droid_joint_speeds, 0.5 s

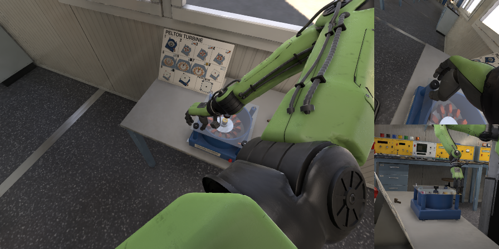R joints -52 109 129 -26 97, 371 -295 176, -4 3 -100, 95 30 -3, 39, tips 15 20 124, 24 74 125, 7 74 125, -10 40 66. Torso joints 746. Base. Head -37 57. Camera 105 -43 747, 43 -33 -84, -61 -80 0

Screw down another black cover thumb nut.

[0.01, -0.02, -0.19, 0.54, -0.60, 0.59, 0.000, 0.000, 0.000, 0.000, 0.000, 0.000, 0.000, 0.000, 0.000, 0.000, 0.000, 0.000, 0.001, 0.000, 0.000, 0.000, 0.00, 0.00]
